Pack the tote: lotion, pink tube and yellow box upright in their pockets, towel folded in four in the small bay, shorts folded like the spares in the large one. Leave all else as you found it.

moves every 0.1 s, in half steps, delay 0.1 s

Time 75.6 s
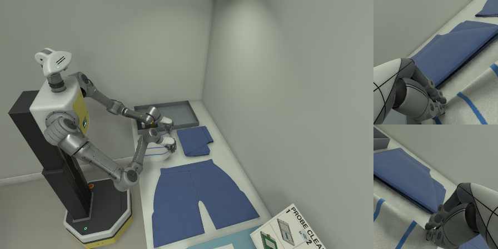C540 R487763497517598505595482524000t517539634i525550634m505550635r489552632e434721401 L479769551509600501401509486000t517458635i526447635m508447636r489448631e367734575

R472474492503502485500t503530487 L474454495502496487500t504468486
R469478490503502485500t503530487 L473458495503496485500t504468486
R467482490503502485500t503530487 L469466496503498483500t504468485
R465484489503504483500t503530487 L464472495504498481500t504468485
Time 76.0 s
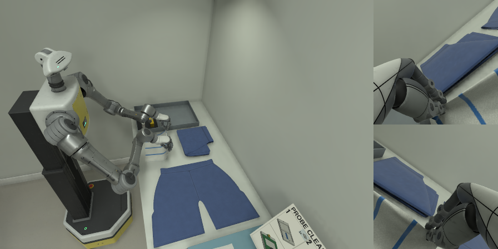C540 R482757495528596507593471522000t517539634i525550634m505550635r489552632e431723398 L474760550519598503403519484000t517458635i526447635m504448635r489448631e361736575

R465486491505504483500t503530487 L460478494504498481500t504468486
R463492489505502485500t503530487 L458482492504498481500t504468486
R463496487503502485500t503530487e481514488 L458486492504496479500t504468485e443516489
R460502486503502483500t503530487e481514488 L457492490504496479500t504468485e440516484
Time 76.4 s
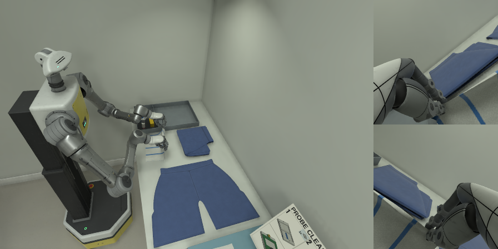C540 R475754493539591510590460519000t517539634i525550634m505550635r489552632e426726396 L467755549533594506407534482000t517458635i526447635m504448635r489448631e349739574

R459510488503502483500t503529487e475516489 L455498491504498481500t504468485e434518477
R456516486503500483500t503529487e471518488 L453504491504500481500t504469485e428516470
R456522486503500483500t503529487e471518486 L449514490504500481500t504469485e419516465
R461528488503500483500t503529488 L449522488504500479500t504469485e415514456
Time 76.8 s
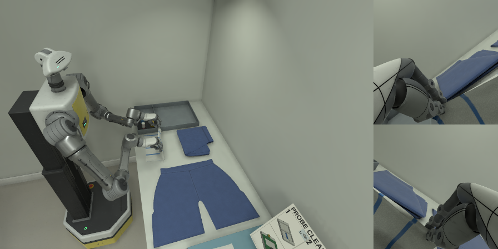C540 R466756491551586511584448517000t517539634i525550634m505550635r489552632e421730393 L458754547546588509414547482000t517458635i527447635m504448635r489448631e335743569

R465530491503500483500t503529488 L451530490504500479500t504469486e417512445
R472530492503500487500t503529487 L458534492505500483500t504469486e425510442
R474532493502500491500t503529487 L462536494503500487500t504469486e439508441
R476532495501500494500t503529487 L468536494502500489500t504469486e450506445
